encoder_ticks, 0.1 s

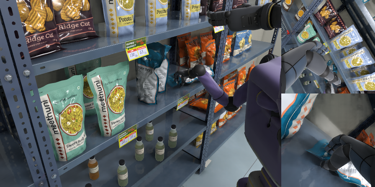R joints 27 16 14 118 -30 -96 34, 489 -509 947, 16 -31 -93, 40 -84 35, 34, tips 17 15 106, 26 65 107, 7 65 107. L joints 104 26 -24 99 78 -83 123, 472 93 1452, 4 -100 -2, -95 -5 31, 83, tips 17 11 104, 26 -92 107, 7 -92 107. Torso joints 297. Camera 732 795 1547, 0 -89 -46, -100 0 -1
2356,2232,2204,3391,1706,951,2435,34,17,15,106,26,65,107,7,65,107,3234,2340,1770,3173,2933,1098,3443,83,17,11,104,26,-92,107,7,-92,107,297

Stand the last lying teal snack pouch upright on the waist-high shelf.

2355,2233,2208,3387,1709,956,2437,27,17,19,106,26,60,107,7,60,107,3234,2339,1770,3173,2933,1098,3443,83,17,11,104,26,-92,107,7,-92,107,297
